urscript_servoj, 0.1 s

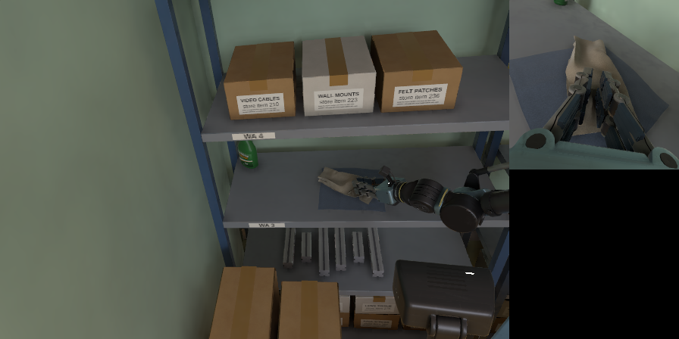R joints -102 6 129 -27 27 -151, 153 710 33, 0 92 -40, 100 0 -1, 13. Camera -683 70 958, 43 66 -62, 77 -62 -12
servoj([-1.7869, 0.0980, 2.2561, -0.4672, 0.4636, -2.6361])
rq_move(226)

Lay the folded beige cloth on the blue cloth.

servoj([-1.7866, 0.0940, 2.2484, -0.4657, 0.4636, -2.6371])
